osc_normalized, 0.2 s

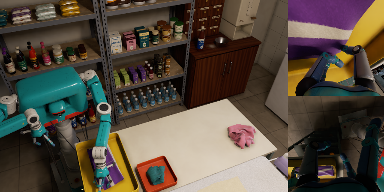R 302 -157 153, 0 0 -100, -53 85 0, 36, tips 0 -25 123, 92 0 112, 0 24 123, -96 0 109. L 695 62 17, 41 -19 -89, 49 87 4, 32, tips 0 24 123, -14 0 99, 0 -21 123, -96 0 108. Base. Camera 1453 -70 1307, -67 37 -64, 50 87 -2

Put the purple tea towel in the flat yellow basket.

[0.000, 0.000, 0.000, 0.000, 0.000, 0.000, 0.42, 0.000, 0.000, 0.000, 0.000, 0.000, 0.000, 0.000, 0.000, 0.000, 0.000, 0.000, 0.000, 0.000, 0.000, 0.000, 0.000, 0.000, 0.000, 0.74, 0.000, -0.028, 0.000, 0.000, 0.000, 0.000, 0.000, 0.025, 0.001, 0.000, 0.000, 0.000, 0.000, 0.000, 0.000]
